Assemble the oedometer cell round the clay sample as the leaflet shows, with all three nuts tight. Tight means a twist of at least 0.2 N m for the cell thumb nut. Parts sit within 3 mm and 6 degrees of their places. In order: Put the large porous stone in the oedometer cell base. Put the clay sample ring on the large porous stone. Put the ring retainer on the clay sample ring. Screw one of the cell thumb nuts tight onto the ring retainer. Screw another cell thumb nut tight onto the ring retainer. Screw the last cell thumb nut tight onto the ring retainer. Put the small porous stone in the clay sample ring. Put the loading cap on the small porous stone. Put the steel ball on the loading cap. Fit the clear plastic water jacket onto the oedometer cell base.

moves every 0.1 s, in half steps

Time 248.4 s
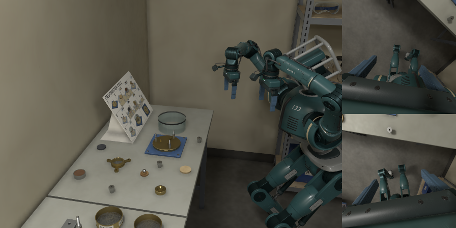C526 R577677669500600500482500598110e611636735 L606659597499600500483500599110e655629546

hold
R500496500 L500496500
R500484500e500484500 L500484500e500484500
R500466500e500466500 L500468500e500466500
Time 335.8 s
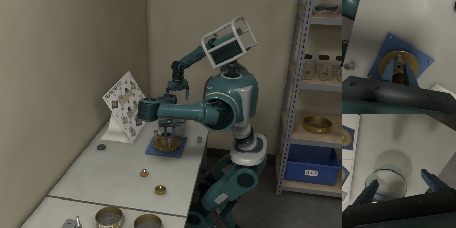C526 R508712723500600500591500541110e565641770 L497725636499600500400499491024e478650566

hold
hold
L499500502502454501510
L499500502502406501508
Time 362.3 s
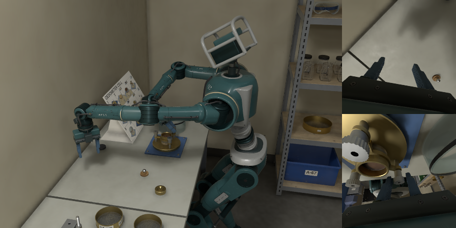C526 R504725660558581505491500600035e510661720 L407715583500600500589500546071e479653563

R496498500492452536500
R496498500488450534500
R496498500486450535500
R498498499482450534500
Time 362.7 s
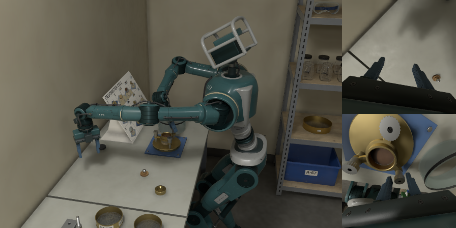C526 R504725660530594515455500589035e511654721 L407714583500600500589500546071e479654563

R498498499478450532500
R498498499477452530500e517484539
R499498497474452526500
R499500497479462520465
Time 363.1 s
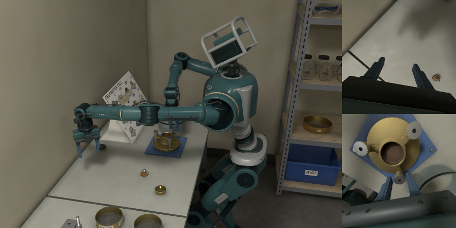C526 R503725659504600505426500567035e514651729 L407714583500600500589500546071e479654563

R500500500490482509500
R500500500
hold
hold
hold
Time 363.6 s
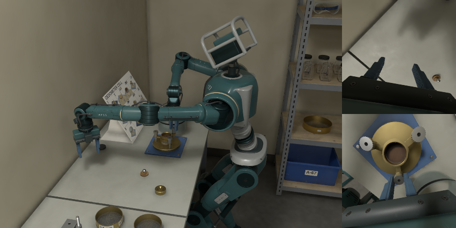C526 R503725660500600500420499560024e516652732 L407715583500600500589500546071e479654563

hold
hold
R503500497498546499500
R503500497499592497500e501490498
R503500497499608497500
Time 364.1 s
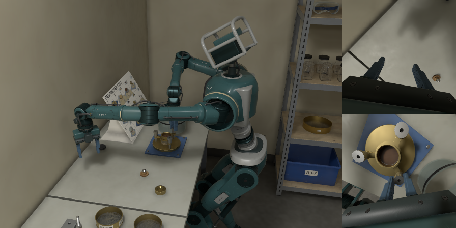C526 R503725660499600500452499588024e516651732 L407715583500600500589500546071e479654563

R503500497499610497500
R503500497499612497500
R503500497499612497500e500486494
R503500497499612497500
